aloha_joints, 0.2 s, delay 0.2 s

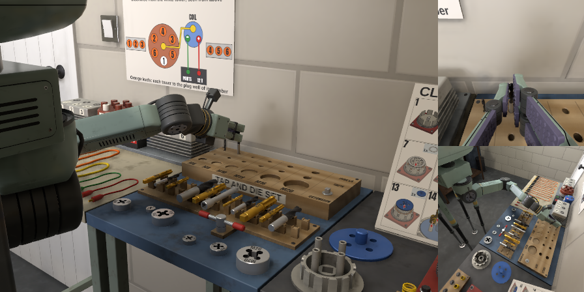R joints -76 81 82 116 146 50 -54, 871 144 99, 93 1 -36, 1 -100 0, 5. Torso joints 618. Base. Camera -40 -521 416, 75 59 -30, 62 -78 1
[-1.330, 1.405, 1.437, 2.029, 2.540, 0.876, -0.942, 0.05, 0.618, 0.000, 0.000, 0.000]

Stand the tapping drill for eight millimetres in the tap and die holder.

[-1.334, 1.381, 1.461, 2.030, 2.574, 0.865, -0.948, 0.00, 0.618, 0.000, 0.000, 0.000]
